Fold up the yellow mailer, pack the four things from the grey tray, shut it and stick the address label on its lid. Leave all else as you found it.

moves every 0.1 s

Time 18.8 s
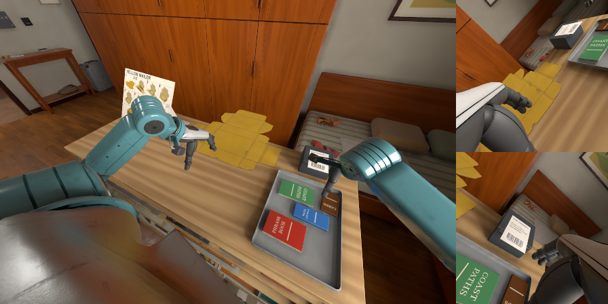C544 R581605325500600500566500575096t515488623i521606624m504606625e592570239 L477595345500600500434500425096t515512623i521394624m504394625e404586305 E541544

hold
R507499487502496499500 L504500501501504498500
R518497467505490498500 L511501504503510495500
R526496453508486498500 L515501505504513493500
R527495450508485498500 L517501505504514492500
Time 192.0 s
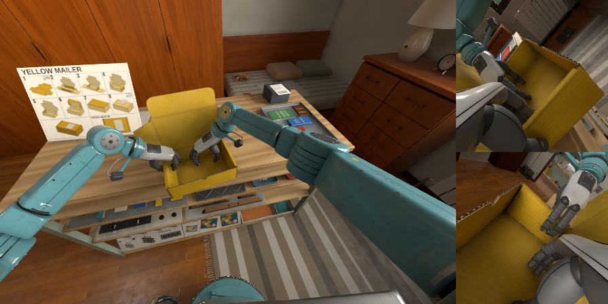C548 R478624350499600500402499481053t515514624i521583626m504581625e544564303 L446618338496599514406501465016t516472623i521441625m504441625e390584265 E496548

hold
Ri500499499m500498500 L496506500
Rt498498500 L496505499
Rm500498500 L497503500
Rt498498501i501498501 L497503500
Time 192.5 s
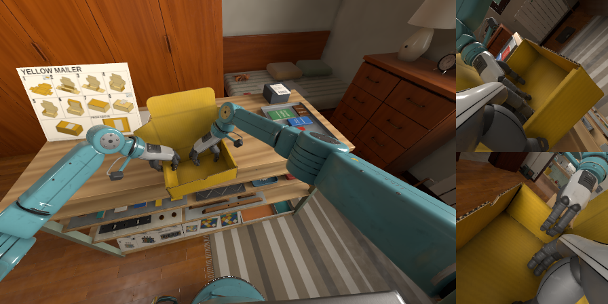C548 R478624350500600500402500481053t515513624i521582625m504580625e544564303 L446618338496599514406501465016t516471623i521441625m504440626e390584265 E496548

Ri501498501
hold
Ri500497500
hold
R505515500m499498501
Ri501496500
Rt498498500 L497502500
L497501500
Ri500497500m500499501 L497500500
Rt498499500m500500501
hold
Ri500497500
hold
Rt498500500m500501501
hold
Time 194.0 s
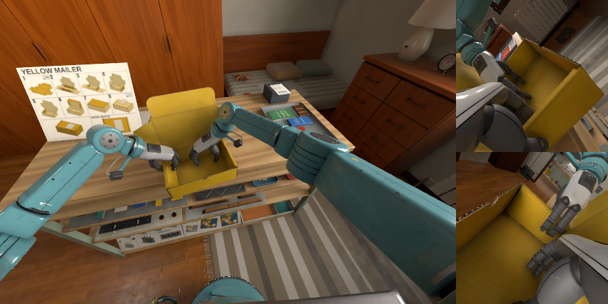C548 R478624350500600500402500480052t515513624i521581625m504579625e544564303 L446618337496599514406501465016t516471623i521440625m504440626e390584265 E496548

L497500499500501498500
L496499499502501493500
Ri499496500 L495498499503501490500
L495498499504501490500
Rm500502501 L496497499504502489500t503474489i498523490m501514493
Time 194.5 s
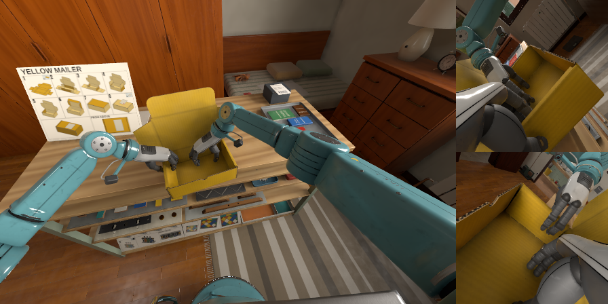C548 R478624350500600500402500480052t515513624i521581626m504580625e544564303 L445618337508598518406514467015t516470623i521440626m504440626e389586260 E496548

Rt498500500 L496497499504502489500
L496497499504502489500
R505515501500500498500m499501500 L496498499504502489500
Ri500496499m499501500 L497497499503502492500
hold
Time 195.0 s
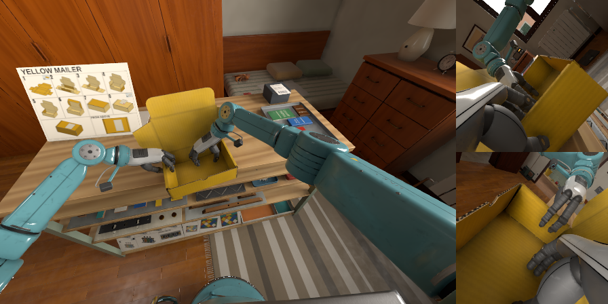C548 R478624350500600500402500480052t515513624i521581625m504580625e543564303 L445617337526594524410532471014t518470623i531441626m506442626e388588255 E496548

Rt498500500
L499497500500501499500i489523489m499512494
hold
Rm500501501
L498497502t503477492i495522489m501511494
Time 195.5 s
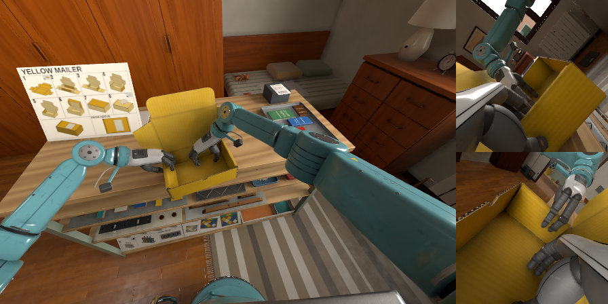C548 R478624350500600500402500480052t515513624i521580625m504580625e543563303 L445617337527593524410533472014t516470623i523441626m503441626e388589255 E496548

Ri500496501m500501502 L500498502498500503500t502489497i498510497m501505498
L502500502496499508500t499500500i499500500m501500500
L503503501494498511500t499500500i498498500m500498500
Ri499497500 L504505502494498512500t500501500i500498500m500498500
L504506503494498512500t500501500i500498500m499498500
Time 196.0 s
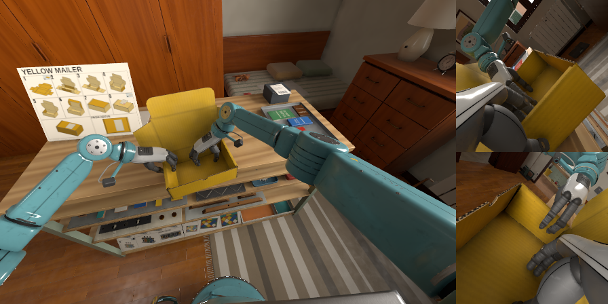C548 R478624350499600500402499480052t515513624i521580626m504580625e543564303 L445618337512598518407517468019t516473623i525439626m504439626e389586259 E496548

L503507503495498510500t500503500i500497500m500496500
L502507503495499509500t500506500i500491499m500490499
Rm500502501 L501508502495499509500t499506500i497492499m500493499
Ri500498500 L501507502496499509500t499503501i497496500
L501507503496499509500t499499501i497500500
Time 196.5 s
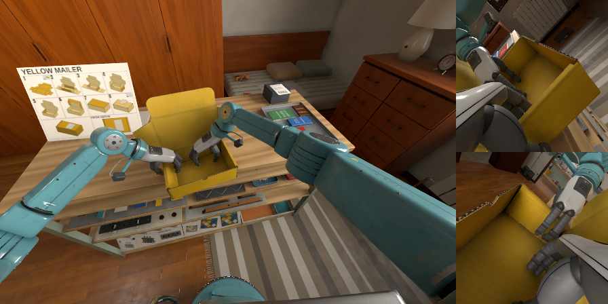C548 R478624350499600500402499480052t515513624i521580625m504580625e543564303 L446622337494599509407498465034t516479624i523430625m504431625e391584266 E496548

Rt498501501 L501505503497499506500t500496500
L501503502t500497500m500501500
R505515501 L500501501499500501500t500498500
Rm499502501
Rt498500500 L500501502
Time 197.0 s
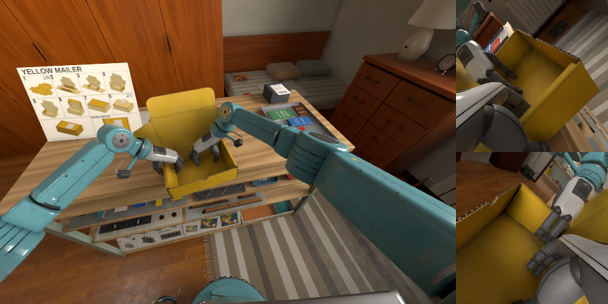C548 R478624350500600500402500480052t515514625i521580625m504581625e543563303 L446623337488599506407491464030t515475624i521431625m504431625e393584268 E496548

Ri499498500
hold
Rm500502501 Lt500497500i500504500m500504500
Ri500498500 Lt500496500i500505500m500505500
Lt500496500i499500500m501500500
Rt498499499 Lt500499500i500502500m500501500
R505515501 Lt501486496i499510497m500505498
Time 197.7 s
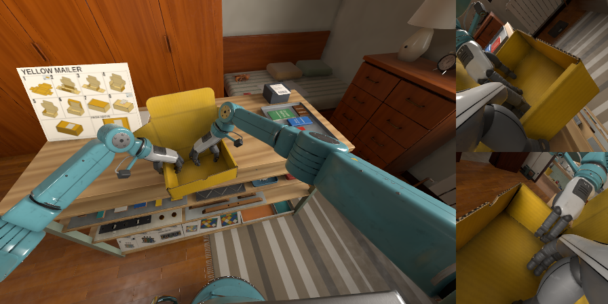C548 R478624350500600500402500480052t515514625i521580625m504581625e543564303 L446623337488599506407491464026t516473625i521432626m504432626e393584268 E496548

Lt502474491i499519494m500510496
Lt503469487i499522492m500512495
Rm500501501
L500501502500500499500t503469487i499521492m501511496
Rt498499501 L500499502501500497500t503471488i499518493
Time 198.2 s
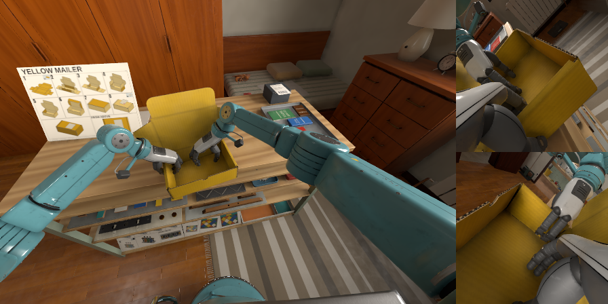C548 R479624350499600500402499480052t515513624i521580625m504580625e544564303 L445623337488599506407491464013t516467623i521440624m504439623e393584268 E496548

L501498502502500495500i500515494m500506498
L501497502503501494500t503473488i500515494m500506498
L500497501503501494500t503475489m500505499
Rt499501500i500500501 L500497501502501494500i499514495m500506498
Rm500503501 L500496501502501494500t502475489i499515494m500508497
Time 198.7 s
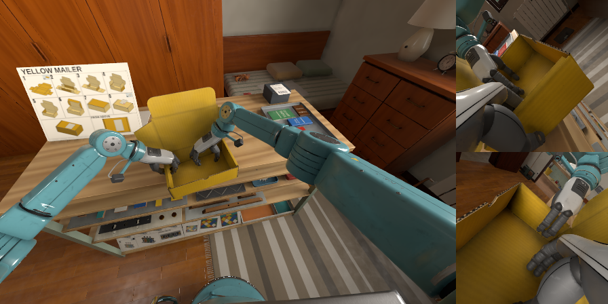C548 R479624350500600500402500480052t515512624i521579625m504579625e544564303 L444623337497599510406501465004t516462622i521443624m504443623e391585264 E496548

Ri500501500 L500496501502501494500t502474488i499517493
Rt499501500i500501500m500503501 L500496501502500494500m501509496
L500496502502500496500i501518492m501510496
Rt499501500
Ri500501500
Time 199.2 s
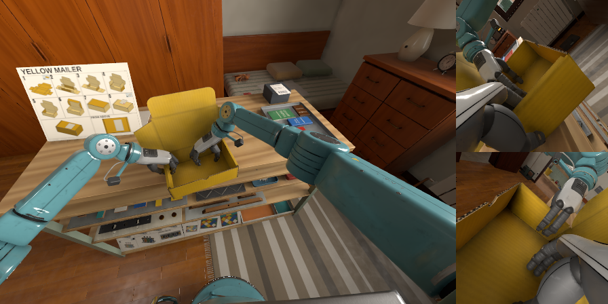C548 R479624350500600500402500480052t515513624i521579625m504580625e544564303 L444622336504599513406509466004t516462622i524444624m505443624e389586261 E496548

Rm500503501 Lt502473488i496516493m500510495
Rt500502501
Ri500502501m500503502
R504509500t500505500i500497500m500498501 L500498501500500501500
R505490500i500495500m500496500 L500499502500500503500
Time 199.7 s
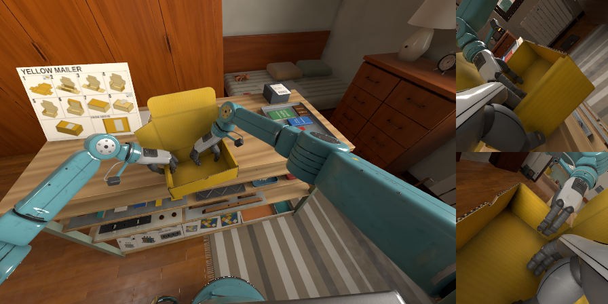C548 R479624350500600500402500480052t515514625i521580625m504581625e544563303 L445622336504599513406508466004t516462623i520444624m505443624e390585261 E496548

R508471501499499500500t500502500i500498500m500499500 L500500502501499505500
R512455503499497504500t501515498i500491499m500494499e523481509 L500503499i500517492m500511493
R518456504498495507500t502527494i499483497m500491498 L500503498500500503500
R524464506498494509500t500499500i500500501m500498500
R525474506500493509500i500507501 L500502500
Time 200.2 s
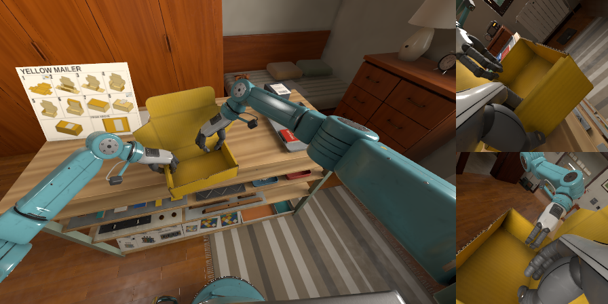C548 R487605352492600498404492474020t516534622i521566624m504572624e556557306 L444622336498599514406503465003t516462623i521444624m504444623e390585262 E496548

R523486502507494505500 L500502500
R520496499514497501500
R518504497517498499500
R516509497516497499500
R512513498513498499500
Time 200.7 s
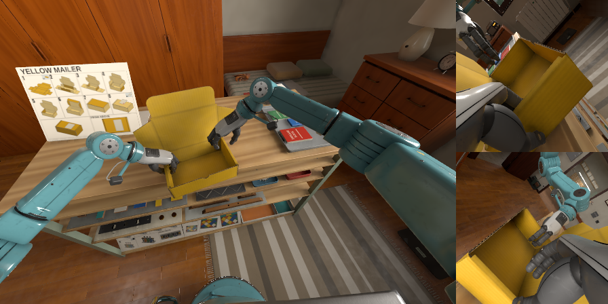C548 R497603352489597520406496465041t515519624i521575625m504575625e574559304 L444622337498599514406503465003t516462623i521444624m504444623e390585262 E496548

R507516500509499499500
R503519503505499500500e503506498
R500522506 Lt502474488i499516493m501512494
R498522507500500500500
R497523506
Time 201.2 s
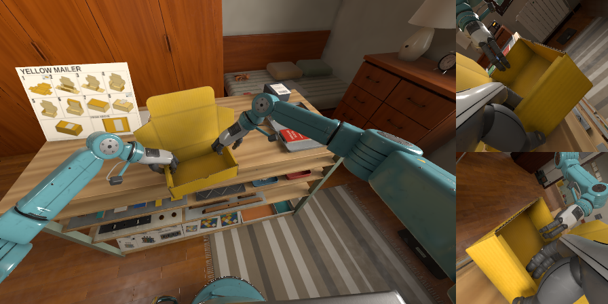C548 R499613354489595528407500464041t515519624i521575625m504575625e575564302 L444622337498599514406503465003t516462623i523444624m504444624e390585262 E496548

R497523506
R498520506
R498511503
hold
Li496515493m501512492
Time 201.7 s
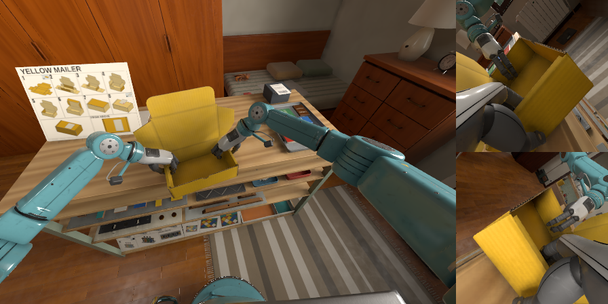C548 R498621356489595528407500464041t515519624i521575625m504575625e571567302 L444622337498599514406503465003t516462623i524444624m504444624e390585262 E496548

hold
hold
hold
R500499500
hold
hold
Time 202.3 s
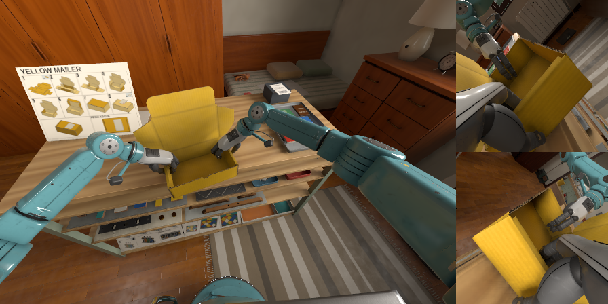C548 R498620356489595528407500464041t515519624i521575625m504575625e571567302 L444622336498599513406503465003t515462623i520444624m505444623e390585262 E496548

hold
R500500501t500505500i500497500m500496500
R500500502500499500500t500506500i500495500m500495500
R499500503t500506500m500495500
R499500503500499500500t500505500i500496500m500495500
R499500502t500504500i500496500m500495500
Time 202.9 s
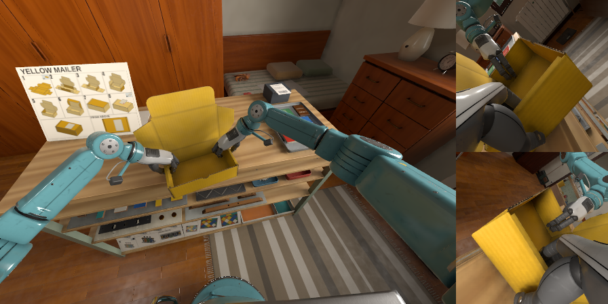C548 R498620357489595528407500463028t515526624i521569625m504568625e570567302 L444622336498599514406503465003t515462623i520444624m505444623e390585262 E496548

R500500502t500504500i500496500m500495500 Lm500513492
R500500502t500504500i500496500m500495500
Rt500504500i500496500m500495500
Rt500504500i500495500m500495500
Rt500504500i500495500m500495500
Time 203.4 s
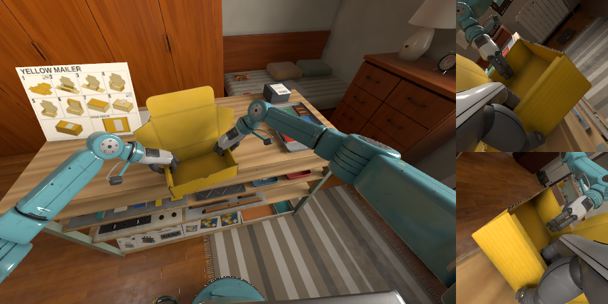C548 R498620358489595528407500463015t516532625i521563625m504560625e569566302 L444622336498599513406503465003t515462623i519444624m503444623e390585262 E496548

Rt500505500i500495500m500495500 Lt501475488m502514491
Rt500505500i500495500m500495500
Rt500505500i500495500m500499500
Rt499500500i500495500
Rt500506498i500497499m500497499
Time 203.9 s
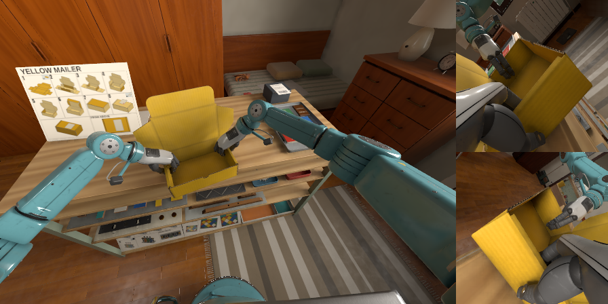C548 R497620358489595528407500463007t515535625i521557626m504558626e569566302 L444622337498599514406503465003t515463623i520445624m508445622e390585262 E496548

R500501500t502518493i499490496m500492497 Lt502474488i500514494
Rt503530487i499483492m500489495
Rt504533484i499480490m501488494
Ri499480490m501487494
hold
R500497500 L500498500
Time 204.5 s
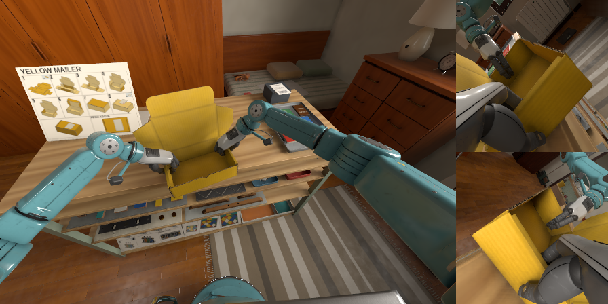C548 R498620358489595528407500463003t515538624i519556625m504556626e569566302 L444622337498599514406503465003t515463623i521445624m508445622e390585262 E496548

R500492500 L500493500
R500490498500502500500 L499489501501502500500
R500493492500506500500 L496491503501506500500i499513495m497514491
R499496487500509500500 L493495504500509500500
R499497485500511500500 L492497505500511499500
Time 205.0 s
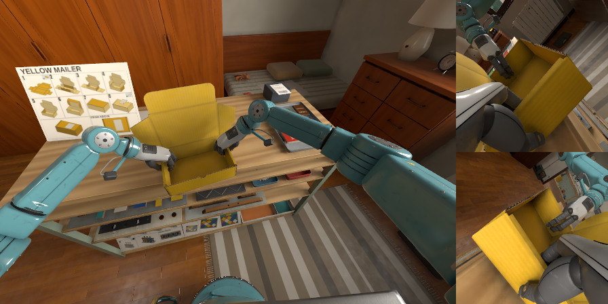C548 R497617355491595529405500469003t515538624i519556625m504556625e574566302 L443619337499599514404503472003t514463623i520444625m501445622e389583264 E496548

R499498487500509500500e515496498 L494498505500509499500t504474489i500514494m503512493
L497499503500504500500
hold
L499500500
hold
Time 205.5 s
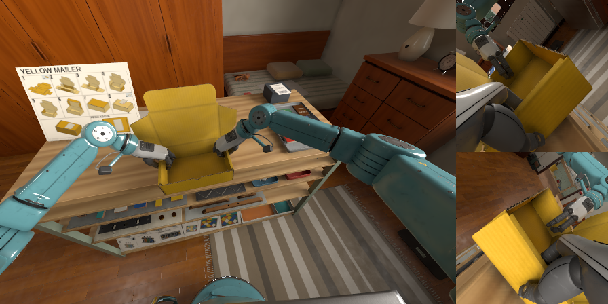C548 R497616352493595530403500477003t515538624i518556625m504556625e578565301 L441618339501599514402503480003t514463623i520445625m501445622e390582266 E496548

hold
hold
L499499499
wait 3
Lt503473488i500513494m504513492 B502499500
B510495499
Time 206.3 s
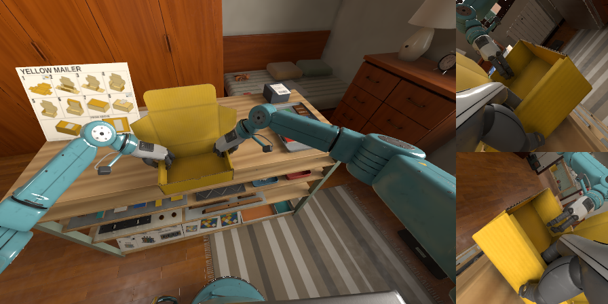C548 R497616352493595530403500477003t515538624i518556625m504556626e578565301 L441618339501599514402503480003t514463623i520445625m501445622e390582266 E496548

B521490499
B533485498
B542480498
R501501501 B549477498
B554475498
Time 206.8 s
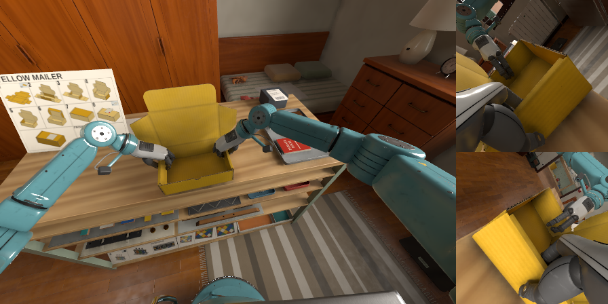C548 R497616352493595530403500477003t515538624i518556625m504556626e578565301 L441618339501599514402503480003t514463623i521445624m501445622e390582266 E496548

B556474497
B555474497
B552475498
B546478498
B538482498
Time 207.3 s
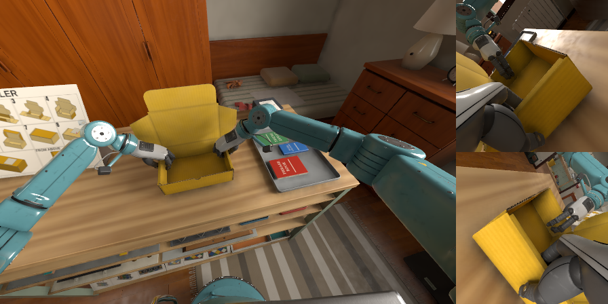C548 R497617351493595530403500477003t515538624i518556625m504556626e578565301 L441618338501599514402503480003t514463623i521445624m501445622e390582265 E496548

R500499499 Lm504514491 B528487498
B517492499
hold
hold
hold
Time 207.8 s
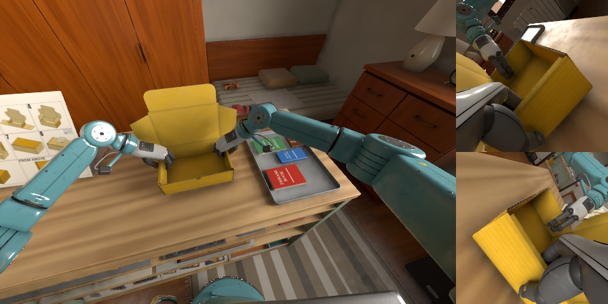C548 R497616351493595530403500477003t515538624i518556625m504556626e578565301 L441618339501599514402503480003t515463623i521444624m504445622e390582266 E496548

hold
hold
hold
hold
R500504500t504531484 L500504500
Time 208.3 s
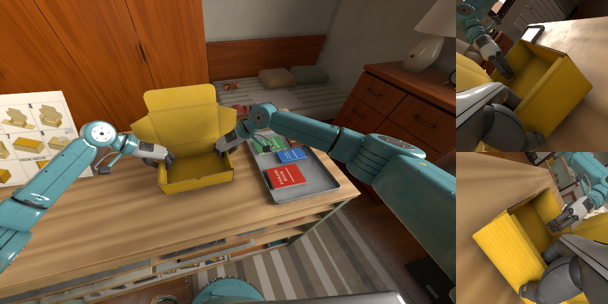C548 R497616351493595530403500477003t515538624i518556625m504556626e578565301 L441618339501599514402503480003t515463623i521444624m504445622e390582265 E496548

R500508500 L500508500
R500510500 L500510499
R500509500 L500509499
R500505500 L500506500
hold
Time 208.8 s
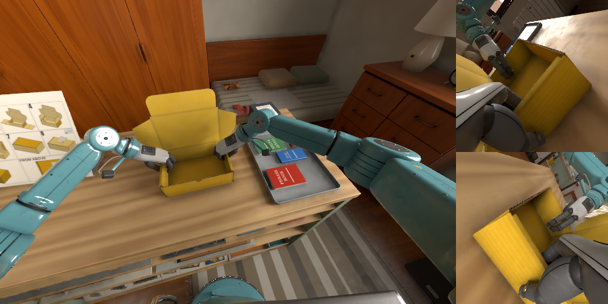C548 R497620351493595530403500477003t514538624i518556625m504556626e577567300 L441622338501599514402503480003t515463623i521444624m504445622e391583265 E496548

R500500500
hold
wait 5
R500501499 L500501499507499503500
L500501499513497505500
R500501499 L499501498516497506500
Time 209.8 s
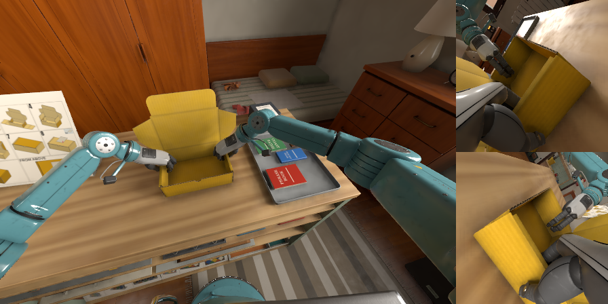C548 R497621351493595530403500477003t514538624i518556625m504556626e578567300 L441622339495597526403501478003t515463623i521445624m504444622e389584262 E496548

R500502500 L499501498516497506500
L500501498517498505500
Rt503531485i501479490m501487493 L500501498517500505500t502474488i499512495
L500501498517500505500
L500500498517500504500
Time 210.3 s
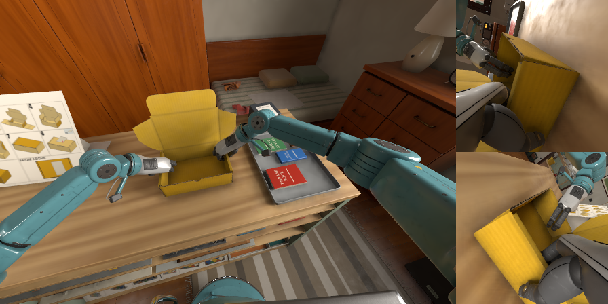C548 R497621351493595530403500477003t515538624i521556625m503556625e577567300 L441622338486584553403500476003t514462623i521445624m504445622e385586251 E496548

Ri499481491 L500500498515500504500
L500500498513500503500
L500501499512500503500
Ri502479490 L500502499511500503500
L500502500510500503500
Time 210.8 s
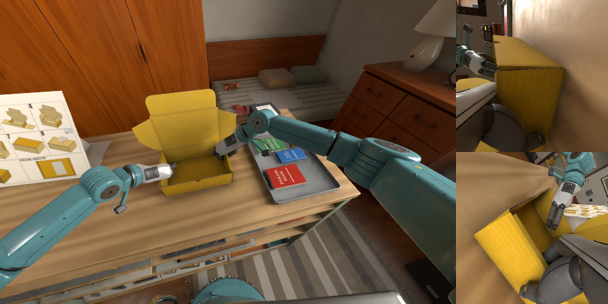C548 R497620351493595530403500477003t514538624i519556625m503556625e578567300 L441622338483570569403500476003t515463623i521445624m504444622e384589244 E496548

L500503500510500502500
Ri499481491m501488494 L500505500510500502500
R501505501 L500507499510500503500
Rt503531485i497482492 L500508500509501503500i499511496
Ri494485493 Lt503471486i499517492m500507498
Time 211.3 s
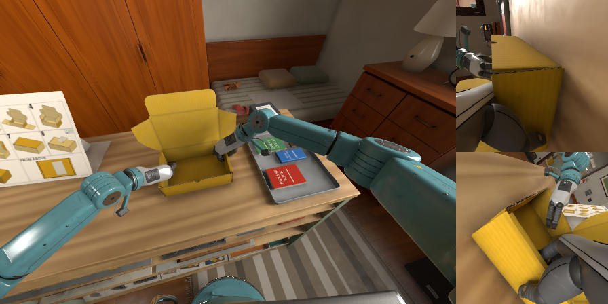C548 R496620351493595530403500477003t515538624i524555625m503556625e577567301 L441621339481565573403500475004t516464624i521445624m504445622e385591241 E496548

hold
Rt504531485i497482491
Ri499480490
hold
Rt504524490i500484493m502491496 Lt500477490i494512494m501505497
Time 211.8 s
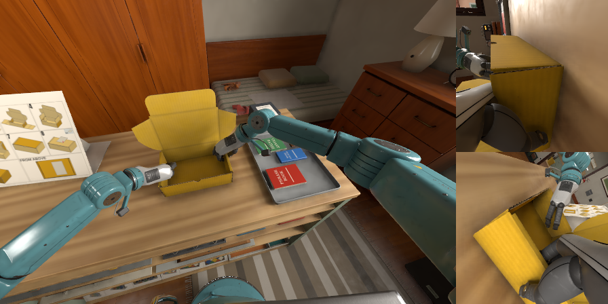C548 R496620351493595530403500477003t514538624i523556625m502556625e577567300 L441621339481564574403500475004t519464624i526446624m504445623e385591241 E496548

R501502500t500508498i497494498m501497499 L500508498t500492497i498504498m500502499
R501500500t499500500i497500500m500501500 L500507498t500501500i501500500m500499500
R502495499t500499500i499501500m499501500 L500506497t500501500i502499500
R502488498t500499499i499502499m499502499 L500505495t500501500i501499500m500498500
R502479496t500498499i499502499m500502499 L501503493t500501500i501498500m500497500
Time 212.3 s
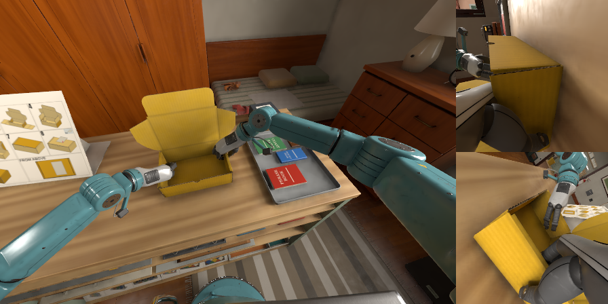C548 R497617350493595530403500477009t513536624i519559625m502560625e579566300 L441621338481563575403500476009t519467624i527443625m504443624e385591240 E496548

R503473494t500494500i499505500m500505500 L501500492t499505500i500494500m500494501
R505470492t501489501i501512500m501511500 L502494491t498511500i498487500m500488501
R507469492t501485501i501518500m502516499 L503489489t497514500i496480500m500485501
R509475491499506501500t501485500i502515500m502515499 L503485488i495486500
R512481491497512502500t501490500i502506500m501508500e520488495 L502483487i496495500
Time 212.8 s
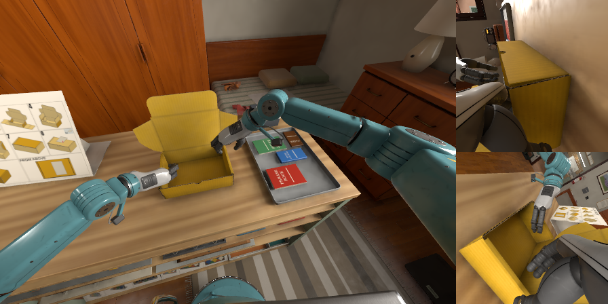C548 R501602346494595530401499483044t514519624i520579625m504578625e586560300 L442615332481560577403500476041t516481624i522423625m504426625e384591235 E496548

R515489492496515502500m500502500 L501481487t499502500
R516495494497517502500 L500480486
R518501494497518502500m500499500 L498480488498499499500
R519503494497518503500 L497479490495498498500
R520504495496518503500 L494478493493497496500
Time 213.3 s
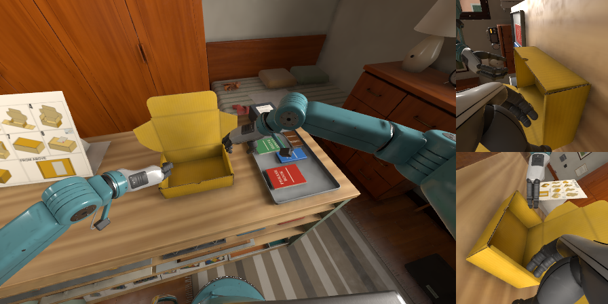C548 R510601342499597525401495515047t515516624i521578625m504578625e597558295 L441605326481564574403501474042t515482624i521425625m504425625e379586234 E496548

R520504495496518503500 L493478495492497495500
R519504495497518502500 L491480496491496495500e492488509
R519504495497517502500 L490481498491496495500e493488508
R520505494496517502500 L489483499491496494500e493487507
R520504494496518502500 L488484500491496493500
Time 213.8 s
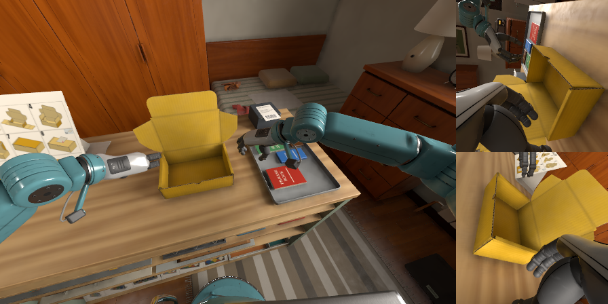C548 R521603339502598519412493546047t515516624i521578625m504578625e606559288 L436595324483577561406506467042t515482624i521425625m504425625e375578238 E496548

R520505495497518502500 L489486499491496493500
R520505496497518502500 L489487500491497493500
R520506495497518502500 L489491499491497493500
R520505495497518502500 L489493499492497493500
R520504495497518502500 L490496499492497492500
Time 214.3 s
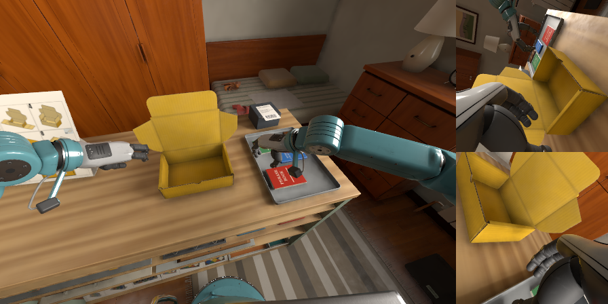C548 R532606336503599513432493573047t515516624i521578625m504578625e612561281 L431590323491588547409512460042t515482624i521425625m504425625e371572239 E496548

R520504495496518502500e511498489 L491498499492497492500
R520504495496518503500e509497490 L492500498493497492500
R520504495497518502500 L492502497493498492500
R520505494497517502500 L492504497493498491500
R520504495497517502500 L493505497493498491500
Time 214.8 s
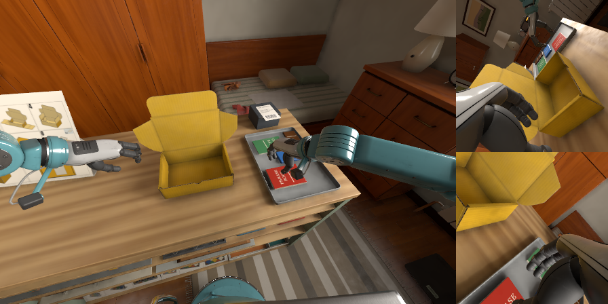C548 R543608332501600506460495592047t515516624i521578625m504578625e617561275 L427591321504594535414520454042t515482624i521425625m504425625e370570236 E496548

R521505495497518502500 L494506497494498491500
R520504495497517502500 L494506497494499491500
R512503496498511501500 L496504498496499494500
R504501499499504500500
hold
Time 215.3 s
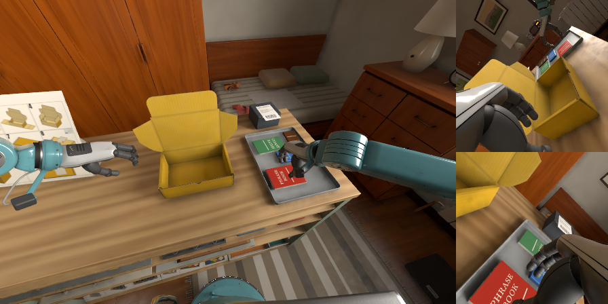C548 R549609330499600502480498598047t515516624i521578625m504578625e620561271 L425593320513595528417526451042t515482624i521425625m504425625e370570233 E496548

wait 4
L501501499
hold
hold
hold
R500502501t500494500i500506500m500506500
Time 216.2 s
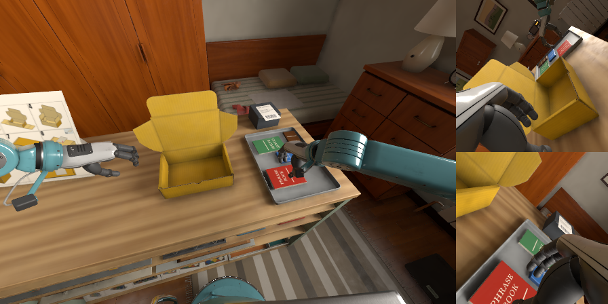C548 R549609331500600502479498598048t515515624i521578625m504578625e620561271 L425593319513595528417525451042t515482624i521425625m504425625e369570233 E496548

R499505501t500489500i500511500m500511500
R499506501500499500500t500484500i500516500m500516500
R499505501t500483500i500517500m500517500
R500505501t500485499i500514500m500515500
R499506501
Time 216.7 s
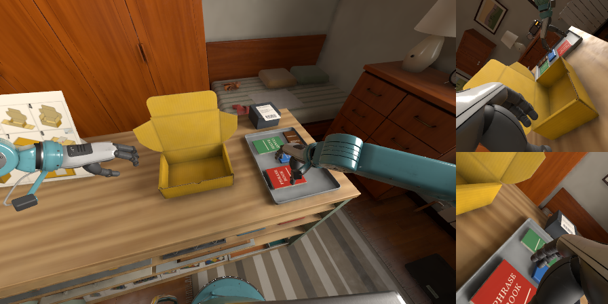C548 R549612331500600502478498598094t515493624i521602625m504601625e619562271 L425593319512595528417525451042t515482624i521425625m504425625e369570233 E496548

R499512501
R500519501
R500521500
R500519499
R500516500
